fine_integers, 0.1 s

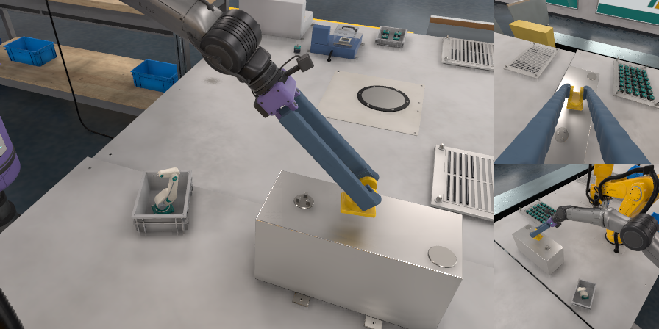R 1246 37 318, 68 13 -72, 20 -98 1, 44. Camera 1256 -675 912, -28 73 -63, 93 37 0
124639,3677,31794,-28377,-2898,-11390,4422

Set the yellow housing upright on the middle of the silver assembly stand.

125598,4216,29145,-28158,-2932,-11654,3481
